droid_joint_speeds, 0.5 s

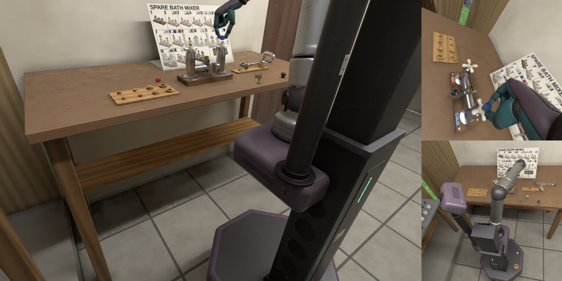R joints 34 17 16 80 30 69 -72, 545 -75 1015, 0 0 -100, 71 71 0, 4, tips 15 33 123, 16 61 125, 7 45 63, -10 43 56, -22 42 51. Torso joints 512. Base. Camera -276 549 1151, 69 -50 -53, -56 -83 5

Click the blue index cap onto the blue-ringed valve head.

[0.00, 0.01, 0.00, 0.05, 0.01, -0.05, -0.04, 1.00, 0.003, 0.000, 0.000, 0.000, 0.000, 0.000, 0.000, 0.000, 0.000, 0.000, 0.000, 0.000, 0.000, 0.000, 0.000, 0.000, 0.000, 0.000, 0.000]
